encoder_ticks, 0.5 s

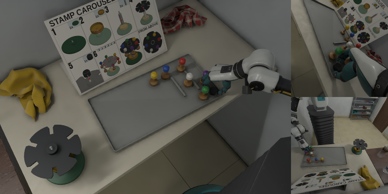R joints -18 34 115 32 -56 0, 366 -335 26, 0 0 -100, 97 23 0, 37, tips 15 21 124, 23 73 125, 6 73 125, -10 40 66, -21 40 59. Torso joints 429. Base. Camera 279 282 885, 28 -44 -85, -82 -57 2
1846,2435,3356,2411,1409,2052,37,15,21,124,23,73,125,6,73,125,-10,40,66,-21,40,59,429,0,0,2048

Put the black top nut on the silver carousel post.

1845,2436,3353,2416,1414,2043,28,15,26,124,24,67,126,6,67,125,-10,41,65,-21,40,59,429,0,0,2048
